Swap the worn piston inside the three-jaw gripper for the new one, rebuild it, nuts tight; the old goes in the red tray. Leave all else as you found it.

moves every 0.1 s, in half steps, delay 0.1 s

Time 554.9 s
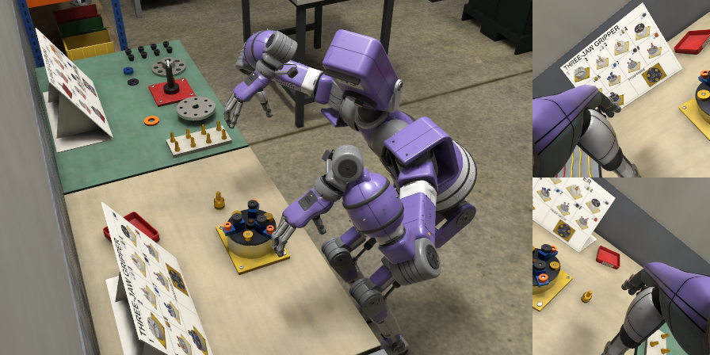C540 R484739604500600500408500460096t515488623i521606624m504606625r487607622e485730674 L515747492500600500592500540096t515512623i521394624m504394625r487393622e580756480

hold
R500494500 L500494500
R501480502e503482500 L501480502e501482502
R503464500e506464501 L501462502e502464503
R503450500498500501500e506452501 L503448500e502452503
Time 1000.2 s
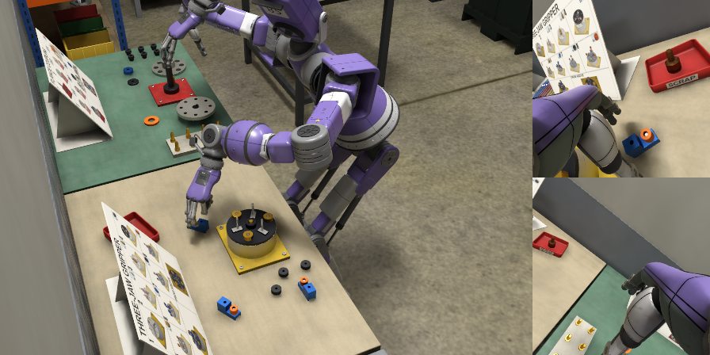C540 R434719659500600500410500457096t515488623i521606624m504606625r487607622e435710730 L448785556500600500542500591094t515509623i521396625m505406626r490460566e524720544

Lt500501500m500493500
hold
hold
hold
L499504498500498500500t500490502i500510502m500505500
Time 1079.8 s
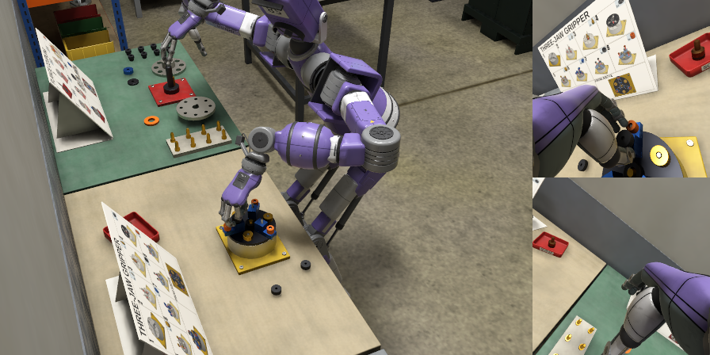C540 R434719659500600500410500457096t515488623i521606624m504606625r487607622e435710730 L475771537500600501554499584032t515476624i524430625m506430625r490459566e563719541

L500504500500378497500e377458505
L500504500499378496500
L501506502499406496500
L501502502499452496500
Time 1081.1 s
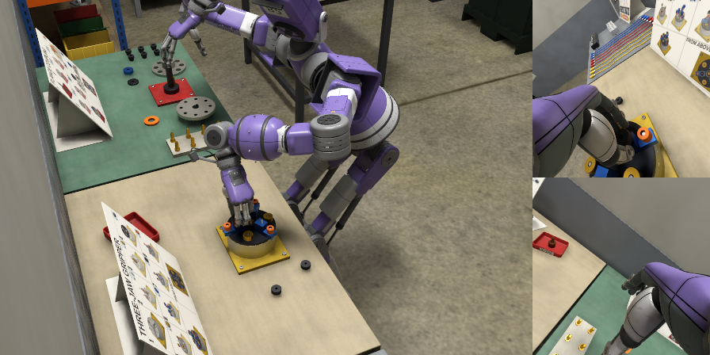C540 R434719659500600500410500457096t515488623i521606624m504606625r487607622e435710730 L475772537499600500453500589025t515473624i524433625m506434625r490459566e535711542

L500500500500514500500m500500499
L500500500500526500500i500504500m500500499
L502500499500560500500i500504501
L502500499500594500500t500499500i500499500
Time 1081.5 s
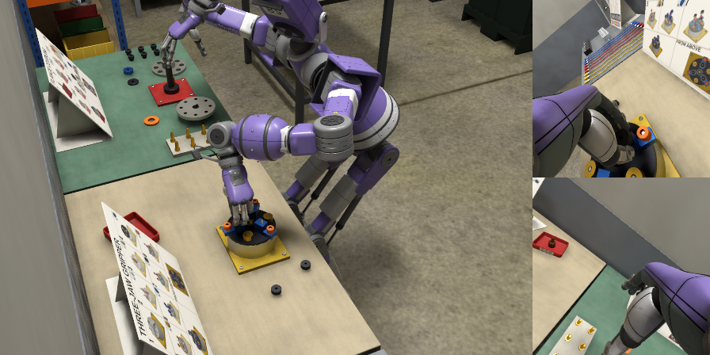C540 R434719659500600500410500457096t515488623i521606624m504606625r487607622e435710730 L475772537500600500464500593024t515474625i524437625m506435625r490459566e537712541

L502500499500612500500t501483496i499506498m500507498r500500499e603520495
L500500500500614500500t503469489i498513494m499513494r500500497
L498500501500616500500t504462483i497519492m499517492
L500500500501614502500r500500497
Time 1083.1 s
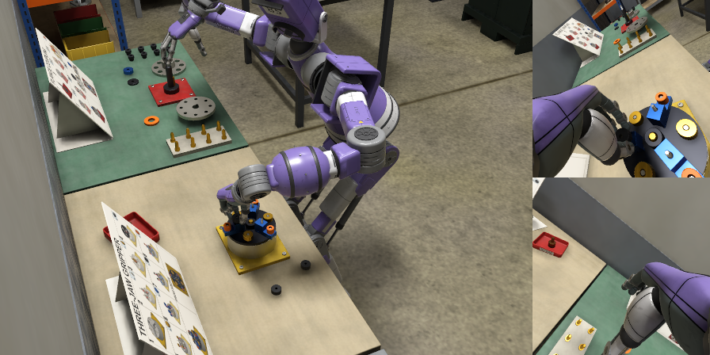C540 R434719659500600500410500457096t515488623i521606624m504606625r487607622e435710730 L475772537500600500556500417017t518470624i525438625m504438624r490458557e554719540

L496498498500580500500e417490504
L497498500500580500500
Re501498502 L496498501499580498500t498466484i497521491m502517492e420486515
L496498501499580498500
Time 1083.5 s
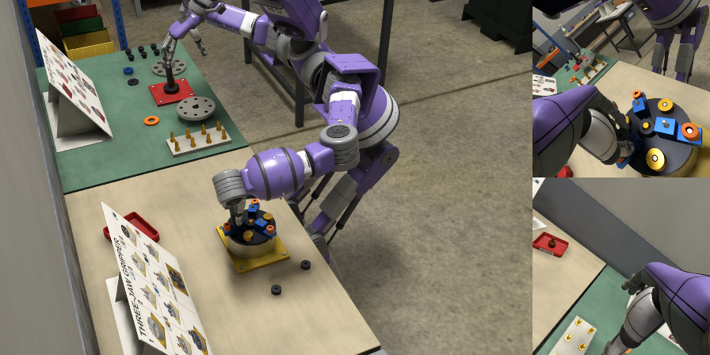C540 R434719659500600500410500457096t515488623i521606624m504606625r487607622e435709731 L475772537499600500503500400017t518469624i523437625m503438624r490457556e538718540

L497498500499580498500e435490518
L497500500500580500500
L497500500500578500500
Re500502500 L498500501499578498500e463490514
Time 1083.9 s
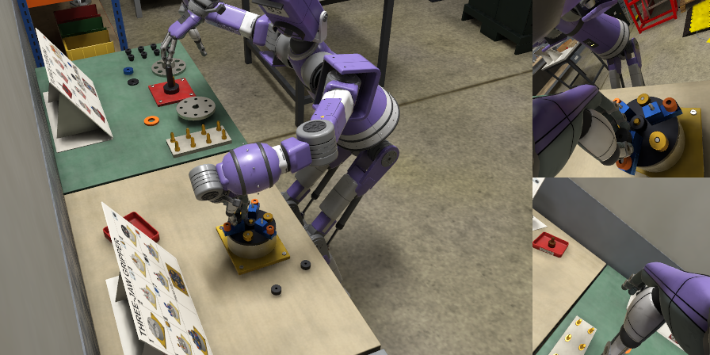C540 R434719659500600500410500457096t515488623i521606624m504606625r487607622e435709731 L475772537499600500450500414017t515470624i524438625m507436625r490457556e526716543

L498500501497580500500e469482512
L497500500498580501500t501466484i496519492e479474512
L497500500500574500500
L498500501499546498500
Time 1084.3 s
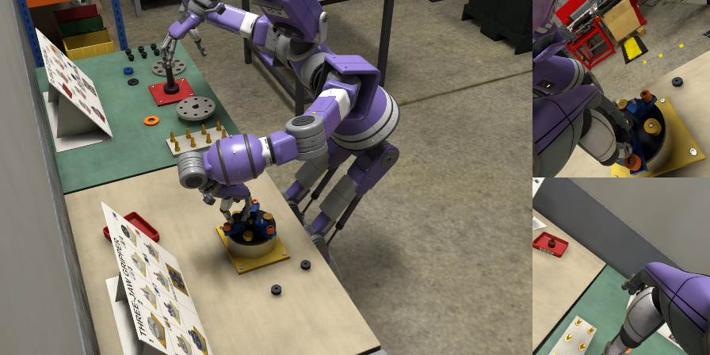C540 R434719659500600500410500457096t515488623i521606624m504606625r487607622e435709731 L475772537499600500411499454018t514470624i524439625m507436625r490457556e520713546

L498500501499520498500
L498500501500504500500
hold
hold
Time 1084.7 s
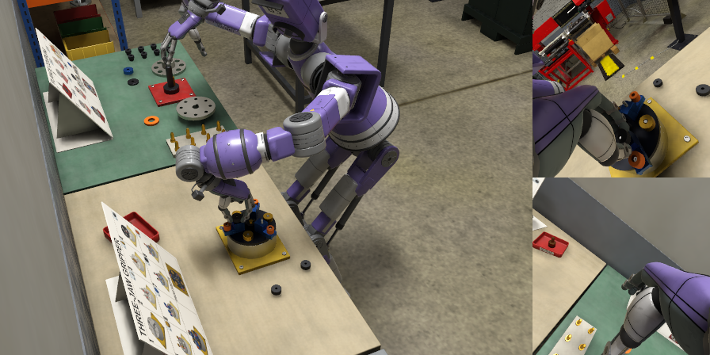C540 R434719659500600500410500457096t515488623i521606624m504606625r487607622e435709731 L475772537500600500404500473018t513470624i523439625m507436625r490457556e519712546

L498498501500496500500t502473490i498514495m499515494
L500498503500492500500t501490498i500505499m500505499
L498496504500482500500t500501500i500499500m500499500
L498496504500466500500t500501500e498496501
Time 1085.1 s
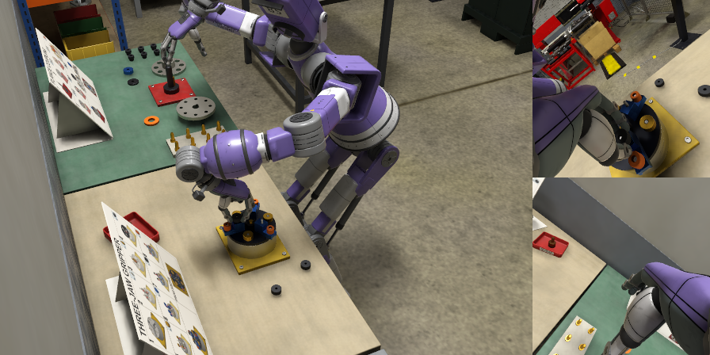C540 R434719659500600500410500457096t515488623i521606624m504606625r487607622e435709731 L475772537500600500405500470019t513471624i524439625m506435625r490457556e519712546

L498496501500434500500t500501499i499498499m500498499
L499496498498404501500t500501499i499499499m500498499
L499498498500388500500t500505500i499496500m500495500r500501502e542512485
L499500498500382500500t501505500i500495500r500501505
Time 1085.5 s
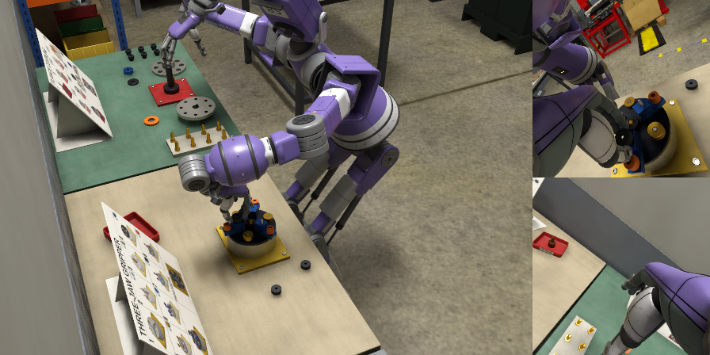C540 R434719659500600500410500457096t515488623i521606624m504606625r487607622e435709731 L475771537500600499432499426025t513473623i523434625m507432625r490457556e521713545

L500498500501382502500t502503501i501495501m500498501r500501505e581504477
L503500500501382502500r500501505
L503500500501382502500i501500500r500501505
L502500499500382500500i500501500r500501504e618510491
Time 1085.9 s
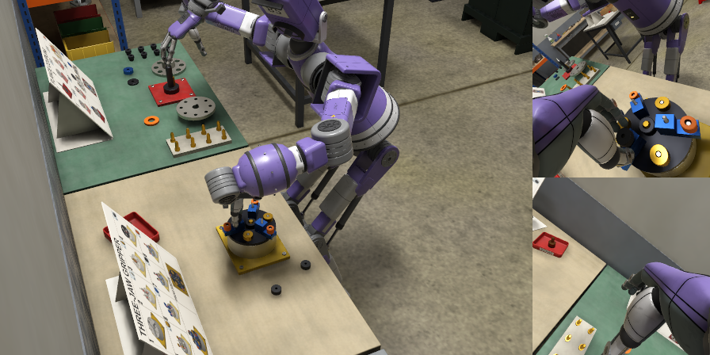C540 R434719659500600500410500457096t515488623i521606624m504606625r487607622e435709731 L475771537501600499509499400033t514477624i524429626m507429626r490458562e536715541

L500498500500384500500r500501503
L501500502500386503500
L501504502500390503500
L502506499500394503500
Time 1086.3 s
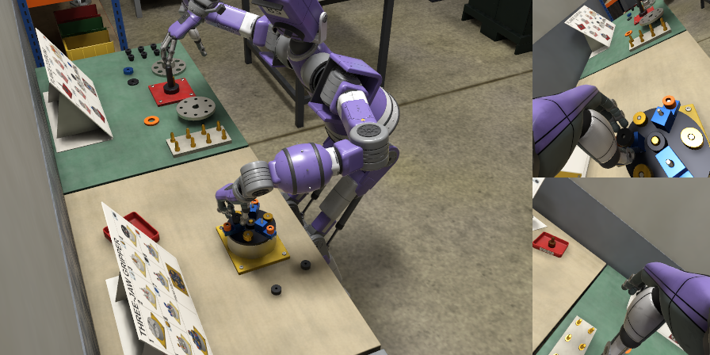C540 R434719659500600500410500457096t515488623i521606624m504606625r487607622e435709731 L475771537501600500579499439032t515477624i524430626m507430626r490460565e559718540

L500502500500428503500
L498500501500468503500
hold
hold
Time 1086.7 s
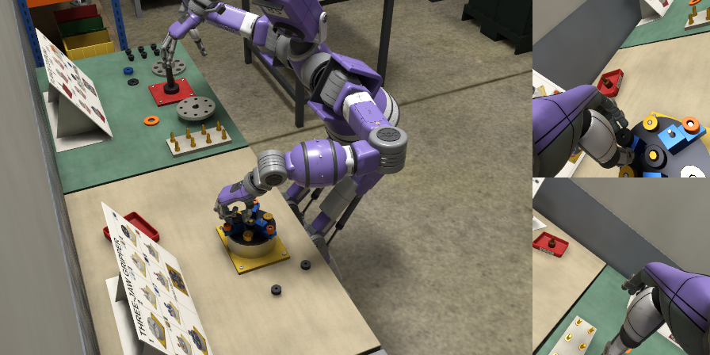C540 R434719659500600500410500457096t515488623i521606624m504606625r487607622e435709731 L475772537500600500597500477032t515477624i524430626m507430626r490460566e570722542

hold
L501500502500500500500
Lt500496500i500505500m500505500
L500500500500502500500t500495500i500506500m500506500
L500500500500506500500t500495500i500506500m500506500
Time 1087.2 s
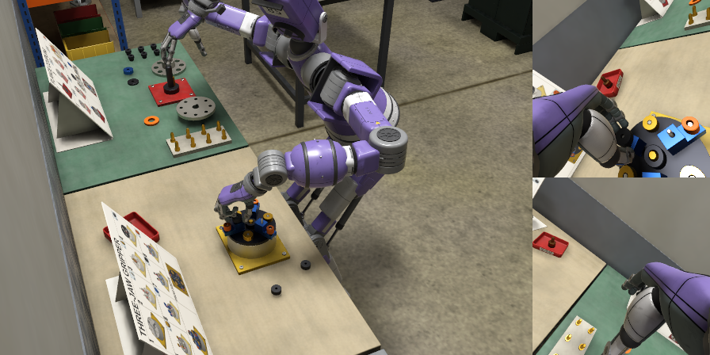C540 R434719659500600500410500457096t515488623i521606624m504606625r487607622e435709731 L475772537500600500597500477028t515475624i524432626m507432626r490460566e570722542

L500500500500508500500t500495500i500506500m500506500
L500500500500510500500t500501500i500501500m500506500
L500500500500514500500t500497499i500503499m500502499
L500502500500514500500t502481494i498510497m499507496r500500499
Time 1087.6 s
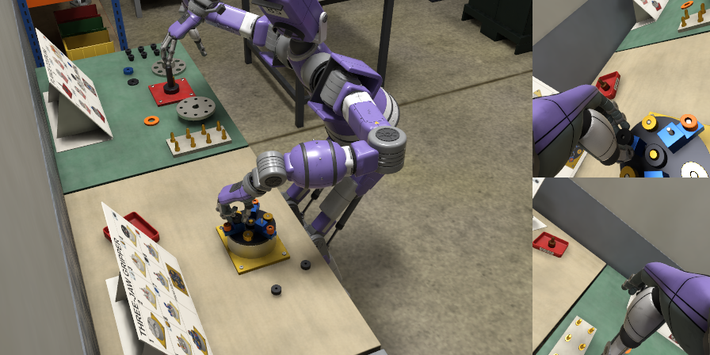C540 R434719659500600500410500457096t515488623i521606624m504606625r487607622e435709731 L475772537500600500596500471023t515474625i524436626m507438626r490460566e569722542

L500502500500510500500t503470489i498514495m499511494r500500497
L500500500500514500500t503471489i498514495
L500500500500540500500t503472490i498515495m499511495r500500497
L500498500500566500500r500500497
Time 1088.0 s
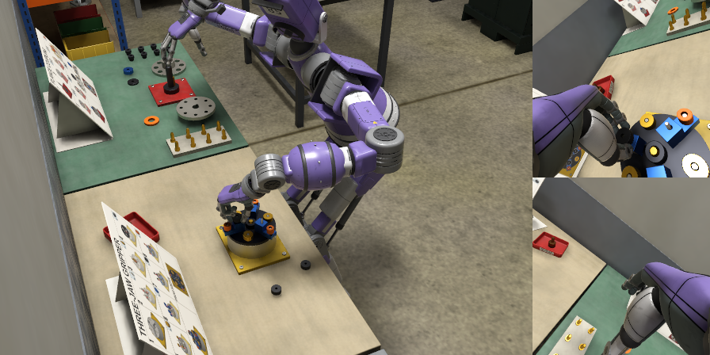C540 R434719659500600500410500457096t515488623i521606624m504606625r487607622e435709731 L475772537500600500592500460018t515471624i524437626m506439625r490460563e568722542

L500500500500576500500t503472489i497516494m500512494
L500500500500578500500t503468487i497518493m500514493r500500497e428480493
L500500500499580498500t504465484i496520492m500516492
L500500500499578498500t504463483i496521492r500499497
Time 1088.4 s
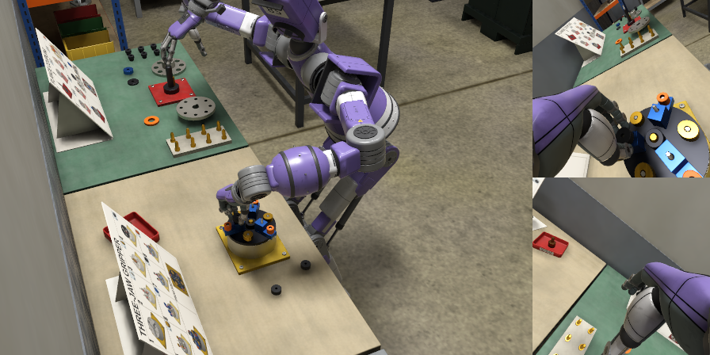C540 R434719659500600500410500457096t515488623i521606624m504606625r487607622e435709731 L475772537500600500559500419018t515471624i525437625m506439625r490459559e556719540

L498500501500580500500
L500500500500578500500e421492506
L500500500498580501500r500499499
L500500500497578500500
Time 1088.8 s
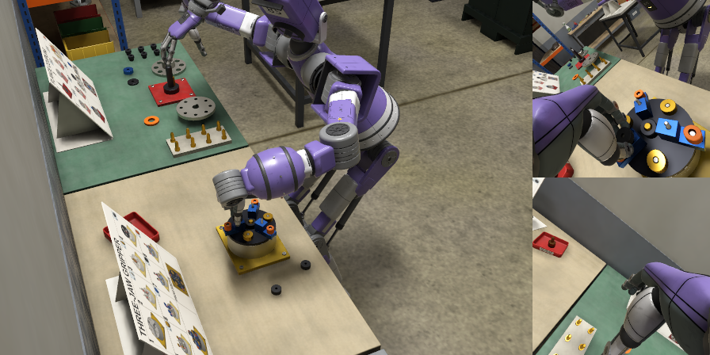C540 R434719659500600500410500457096t515488623i521606624m504606625r487607622e435709731 L475772537500600500507500400018t516470624i524436626m507439625r490458557e541717540

L499500498499580498500e430492517
L500500497499578498500r499499499
L500500497499580498500
L502500499498574501500t499464483i496523491m499515493
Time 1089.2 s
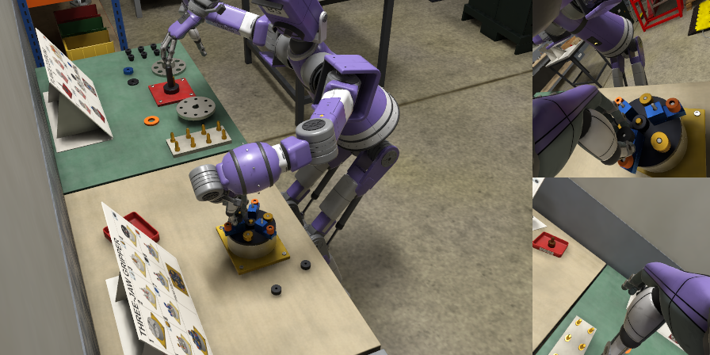C540 R434719659500600500410500457096t515488623i521606624m504606625r487607622e435709731 L475772537500600500453500412017t519470624i524436626m507440624r490457556e527716543

L502500499500496500500
hold
hold
hold
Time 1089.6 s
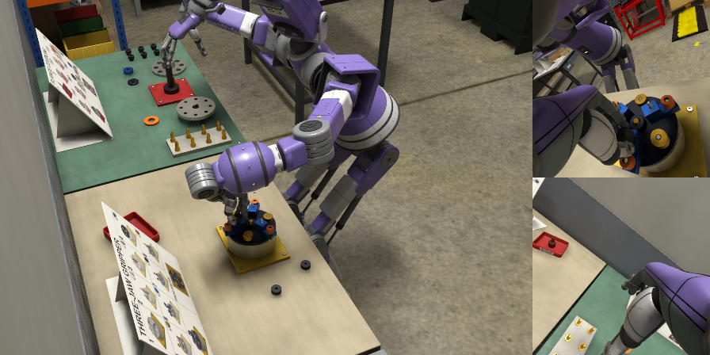C540 R434719659500600500410500457096t515488623i521606624m504606625r487607622e435709731 L475772537500600501448501415018t518470624i523436626m507439625r489457556e525717544

Lt499464483
hold
L500500497498510501500t497467486i498521492m499513494e495492504
L500500497498522501500t498465483i498522491m499514493
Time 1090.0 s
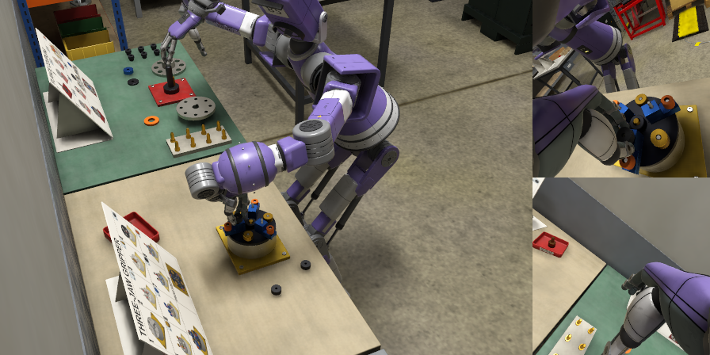C540 R434719659500600500410500457096t515488623i521606624m504606625r487607622e435709731 L475772537500600501448501415018t517470624i523436626m507439625r489457556e525717544

L500500497498522501500t498464483i497523491m499515493
L500500500500500500500
Li495522491
hold
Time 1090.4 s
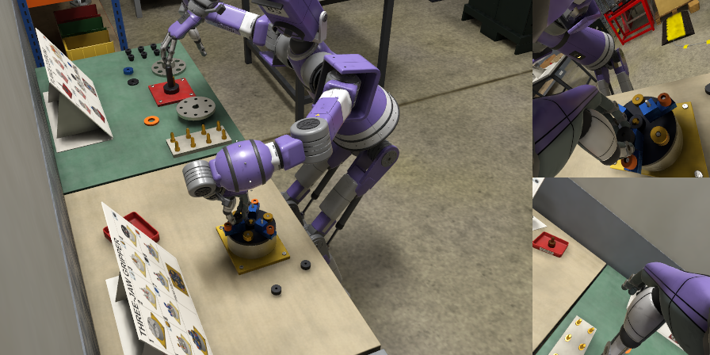C540 R434719659500600500410500457096t515488623i521606624m504606625r487607622e435709731 L475772537500600501442500418017t517470624i525436626m507439625r489457556e524716544

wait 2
Lt498466485i496521492m499514494
Lt498483494i498510497m499507497
Lt500501500i499500500m500501500
L500498500i500499500m500499500
L502494499498500501500t500501500i500498500m501498500
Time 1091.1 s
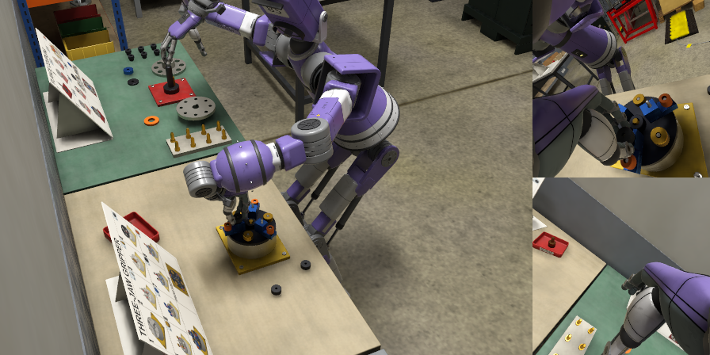C540 R434719659500600500410500457096t515488623i521606624m504606625r487607622e435709731 L475772537500600500443500418019t517471624i525435626m506439625r489457556e524716544

L506478498500492500500t499501500i500498500m500498500
L515462493500476500500t500502500i500497500m500497500
L542464482500442500500t499507499i499494499m500492499r500502504
L567478473500408500500t499506500i499496499m500492500r501503506e624502476
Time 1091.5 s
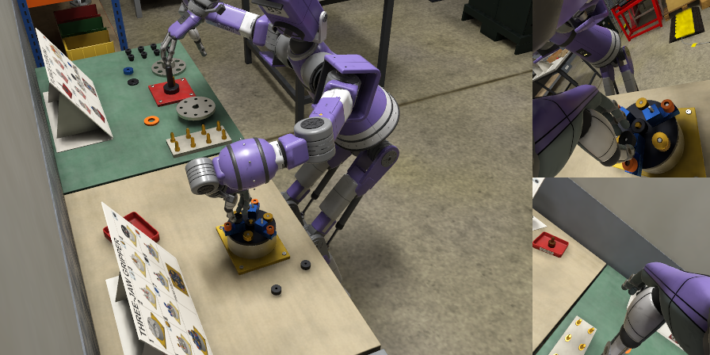C540 R434719659500600500410500457096t515488623i521606624m504606625r487607622e435709731 L476768537500600500449500414024t516473624i525432626m507436625r489457556e527714543

L577492468500388500500t499503500m500495500r501502508e652512483
L573498470500382500500e660524496
L569500471501382502500r500500504e657538512
L567500473501382502500
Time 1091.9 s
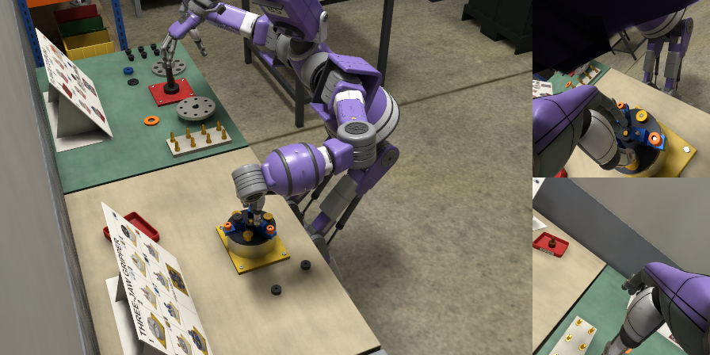C540 R434719659500600500410500457096t515488623i521606624m504606625r487607622e435709731 L490765531500600499518499402035t515478624i524428625m507429625r490460564e555717540

L565500472503382500500
L563502473503382500500r500500501
L561506475501384502500
L561512475500382500500
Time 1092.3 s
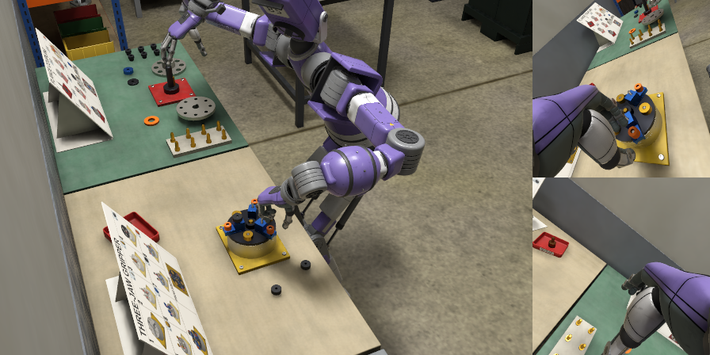C540 R434719659500600500410500457096t515488623i521606624m504606625r487607622e435709731 L503765525500600500586500448035t515478624i524428625m507429625r490460566e584728547

L560524473500382500500
L557540476500382500500e569524562
L545558483500386500500e550516550
L534572488500390500500e532508534
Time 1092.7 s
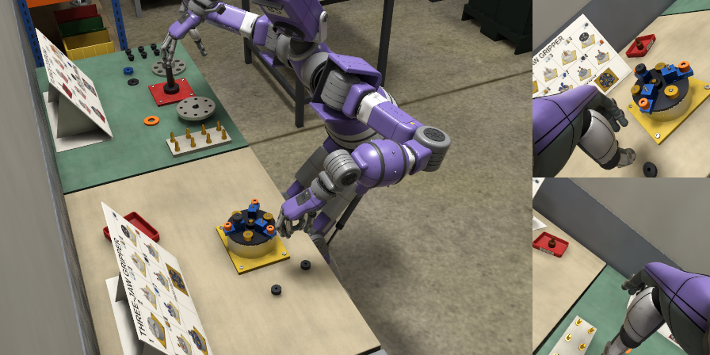C540 R434719659500600500410500457096t515488623i521606624m504606625r487607622e435709731 L516770520501600500596499528035t515478624i524428625m507429625r490460566e602735561

L519572495501420502500e516506518
L507562499500456500500
L500540500500480500500
L498516501
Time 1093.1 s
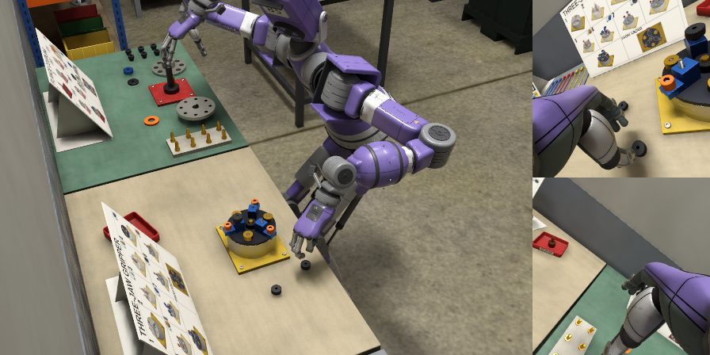C540 R434719659500600500410500457096t515488623i521606624m504606625r487607622e435709731 L520784518500600500565500576035t515478624i524428625m507429625r490460566e606737565

hold
hold
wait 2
L502502499
hold
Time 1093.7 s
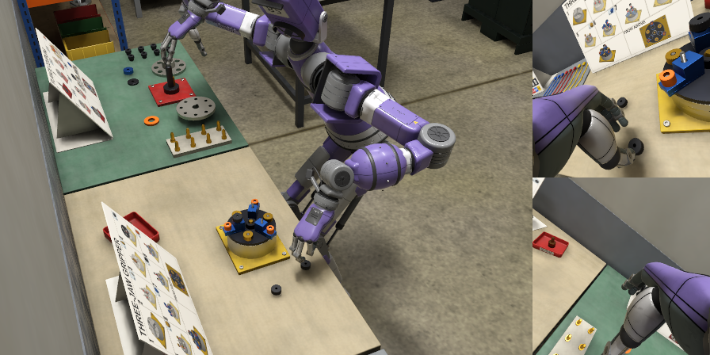C540 R434719659500600500410500457096t515488623i521606624m504606625r487607622e435709731 L520786519500600500563500578035t515478624i524428625m507429625r490460566e606737565

hold
hold
L500516497t500505500i500495500m499495500
L499532496
L499544496
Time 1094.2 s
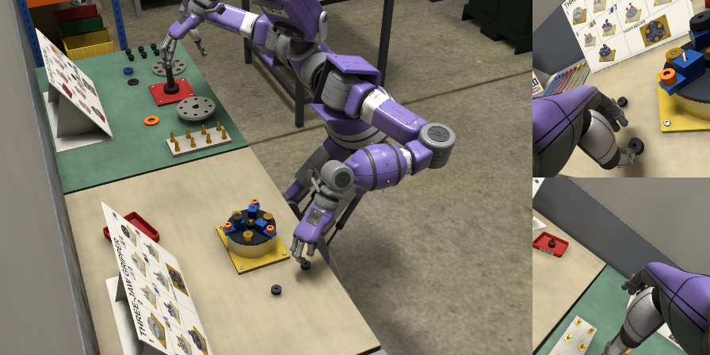C540 R434719659500600500410500457096t515488623i521606624m504606625r487607622e435709731 L520787518500600500563500578036t515479624i524427625m507428625r490460566e606737565

L499548498i500499500m500499500
L500542500e496508498
L501528502
L500512500
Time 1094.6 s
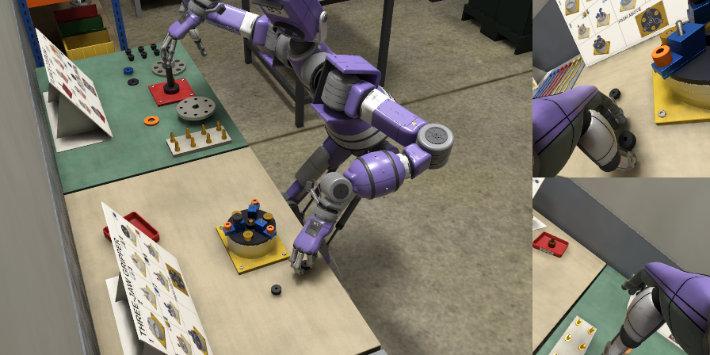C540 R434719659500600500410500457096t515488623i521606624m504606625r487607622e435709731 L520796518500600500563500578044t515483624i524424625m506424625r490460566e605737564

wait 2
L500500500
Lt500497500i500502500m500503500
Lt500495500i500505500m500505500
Lm500505500
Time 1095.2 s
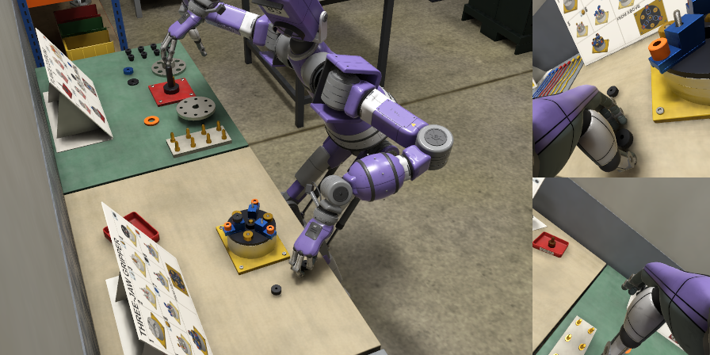C540 R434719659500600500410500457096t515488623i521606624m504606625r487607622e435709731 L520798518500600500563500578043t515482624i524424625m506424625r490460566e605738564

Lt500496500i500505500m500505500
Lt500497500i500504500m500505500
Lt500497500i500504500m500505500
Lt500497500i500504500m500505500
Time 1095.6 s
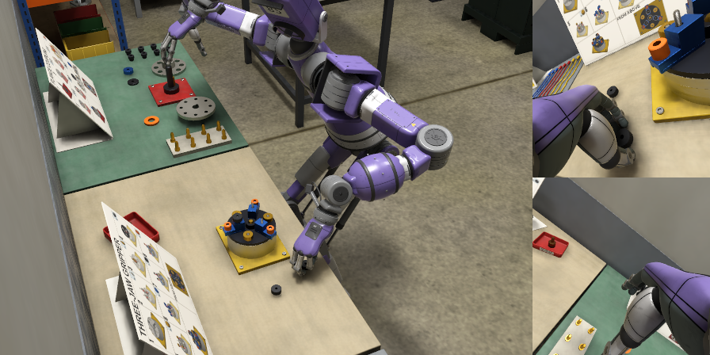C540 R434719659500600500410500457096t515488623i521606624m504606625r487607622e435709731 L520798518500600500563500578032t515477624i524430625m506431625r490460566e605738564

Lt499496500i500504500m500505500
Li500504500m500505500
Lt500496500i500505500m500505500
Lt500501500i500505500m500500499
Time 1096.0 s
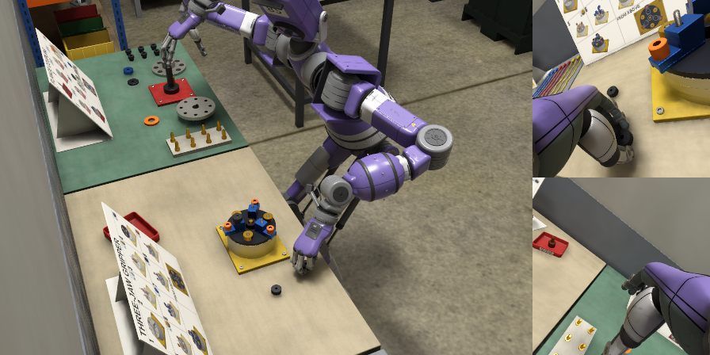C540 R434719659500600500410500457096t515488623i521606624m504606625r487607622e435709731 L520798518500600500563500578023t515474624i524435625m506436626r490460566e605738564

Li500503500m500499499
Lt501489498i499503499m500505498r500500499
Lt502479494i498506497m500510497r500500497
Lt502483496i499505498m500508498
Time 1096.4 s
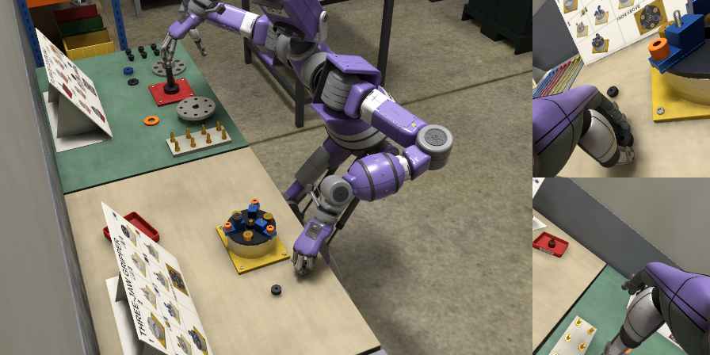C540 R434719659500600500410500457096t515488623i521606624m504606625r487607622e435709731 L520798518500600500563500578022t515475624i524438626m506437625r490460566e605738564

L500498500t501482494i499508497m500509496r500500497
L500486500t501483495m499510496r500500497
L500470500500498500500
L498444501500490500500r500500497
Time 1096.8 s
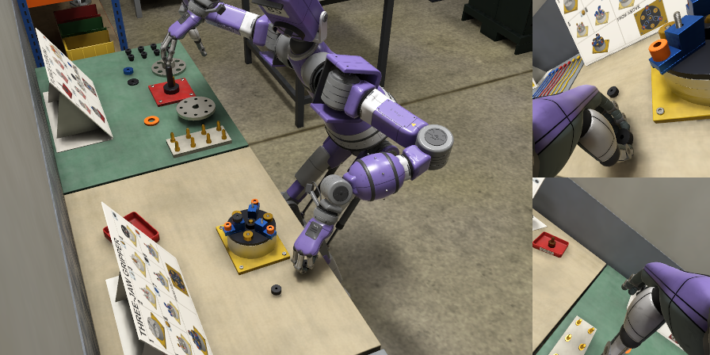C540 R434719659500600500410500457096t515488623i521606624m504606625r487607622e435709731 L520797518500600500563500578019t515472624i524438625m507438625r490460562e605738564

L492422503500480500500e495500494
L484398505500468500500t501481495r500499497e477498477
L471382512500458500500t501479493i498509497m500511495e459484458
L453392527500452497500t502476492i498510497m500512495r500499498e431466435
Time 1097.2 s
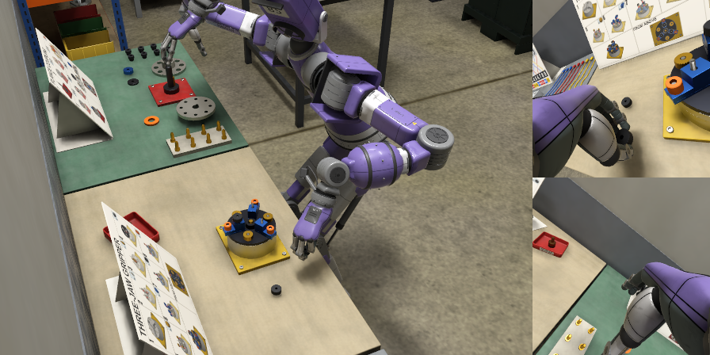C540 R434719659500600500410500457096t515488623i521606624m504606625r487607622e435709731 L519781518500600500552500586019t515472624i524438625m506438625r490459559e604737563

L431410542502448499500t502475491i498511496m500513494r500499498
L411450555502450499500
L401480562499456498500t502476492r500499499
L412500556499466498500
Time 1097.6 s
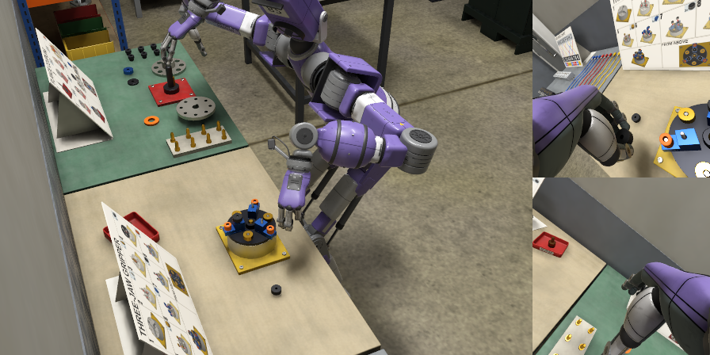C540 R434719659500600500410500457096t515488623i521606624m504606625r487607622e435709731 L506763526499600501519499598019t515471624i524438625m506438625r490458556e586728549

L434506542500478500500
L462516522500488500500
L486522508
L498516501t501479493i498509497m499512495
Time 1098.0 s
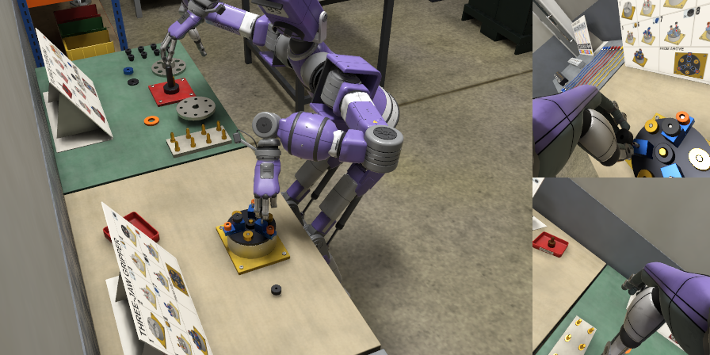C540 R434719659500600500410500457096t515488623i521606624m504606625r487607622e435709731 L492765535500600500501500600019t515472624i524438625m506438625r490457556e566721541

L500506500t501483495i498507498m499510496
hold
hold
hold
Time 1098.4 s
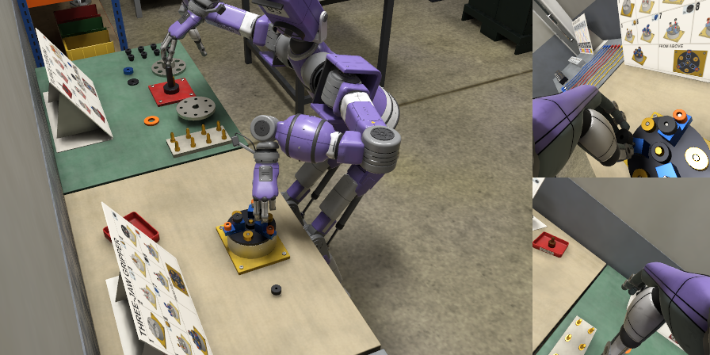C540 R434719659500600500410500457096t515488623i521606624m504606625r487607622e435709731 L492767535500600500501500600019t515472624i524437625m505438625r490457556e565721541

L500500500
L500502500
L500506500
L502510499
L500512497
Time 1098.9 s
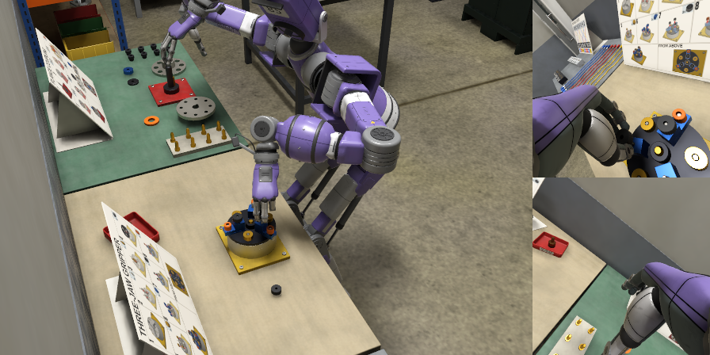C540 R434719659500600500410500457096t515488623i521606624m504606625r487607622e435709731 L492767535500600500501500600019t515472624i524437625m505438625r490457556e565721541

L500514497
L500514500t500483495
L500512500
L500512500
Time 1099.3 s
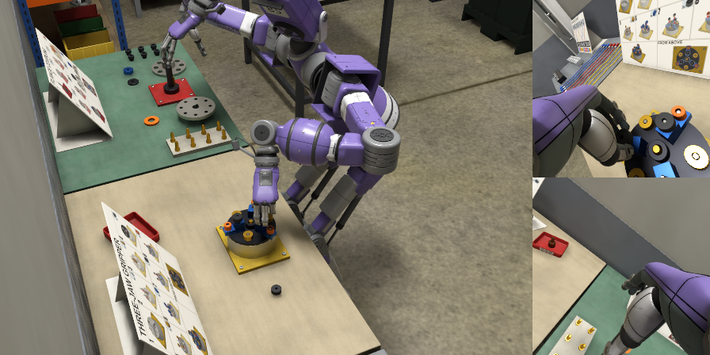C540 R434719659500600500410500457096t515488623i521606624m504606625r487607622e435709731 L492770535500600500501500600019t515472624i524437625m505438625r490457556e565722541

L502510499
L500500500t500480494i499508498m500511495
Lt500479493i499509497
hold
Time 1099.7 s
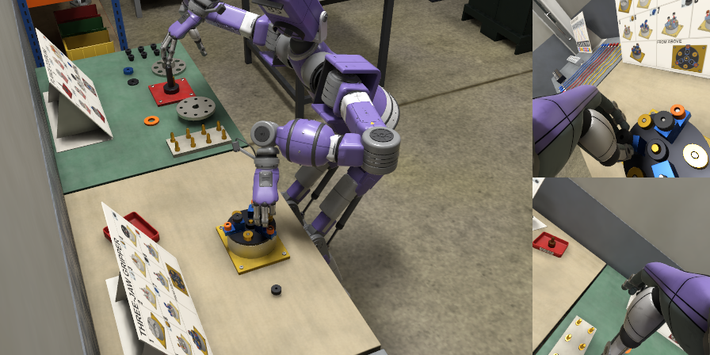C540 R434719659500600500410500457096t515488623i521606624m504606625r487607622e435709731 L492771535500600500501500600019t515472624i524438625m505439625r490457556e565722541

hold
hold
hold
L502500499500514500500
L502500499500532500500t500477492i498509497m500513494
